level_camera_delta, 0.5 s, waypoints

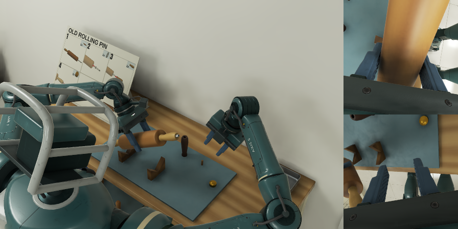R 124 876 925, -32 91 25, 71 41 -57, 40. L -97 949 1018, 45 82 -36, -63 0 -78, 54. Base. Camera 1957, 0 63 78, 100 1 0

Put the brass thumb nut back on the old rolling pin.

R508590518483500478500 L500498500501500501490 B500500500
